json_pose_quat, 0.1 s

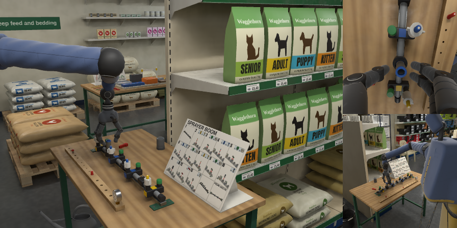R 564 -588 963, -2 2 -100, -72 69 3, 52, tips 0 -38 176, 15 36 178, -15 36 178. Base. Camera -946 -1317 1584, 93 23 -28, 24 -97 -1
{"arm": {"position": [0.564, -0.588, 0.963], "rotation": [0.004, 0.393, -0.919, -0.015], "gripper": 0.052, "thumb": [0.000, -0.038, 0.176], "index": [0.015, 0.036, 0.178], "middle": [-0.015, 0.036, 0.178]}, "base": [0.000, 0.000, 0.000]}

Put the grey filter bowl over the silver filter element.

{"arm": {"position": [0.564, -0.588, 0.981], "rotation": [0.004, 0.393, -0.919, -0.011], "gripper": 0.067, "thumb": [0.000, -0.045, 0.176], "index": [0.015, 0.044, 0.178], "middle": [-0.015, 0.044, 0.178]}}
